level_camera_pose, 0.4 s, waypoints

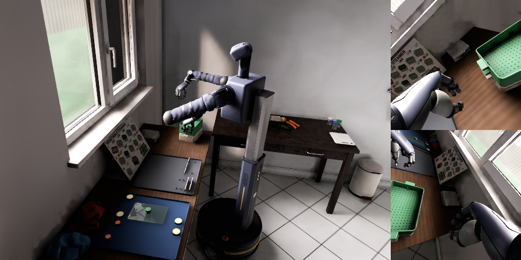R -71 831 2226, 0 100 0, -77 0 -64, 14, tips 15 32 125, 21 61 125, 4 61 126, -12 62 122, -28 63 109. L -1 954 1843, 8 100 -1, 96 -8 -26, 19, tips 15 -30 125, 24 -64 125, 6 -64 125, -9 -41 66, -21 -39 60. Base. Camera 1119, 2 45 89, 100 -5 0
R482708807500600500423500436014t500500500i500500500m500500500r500500500l500500500 L500739711508600499596492474019t500500500i500500500m500500500r500500500l500500500 B500500500

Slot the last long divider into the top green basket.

R482708807500600500423500436013 L506752676496600501598505480019
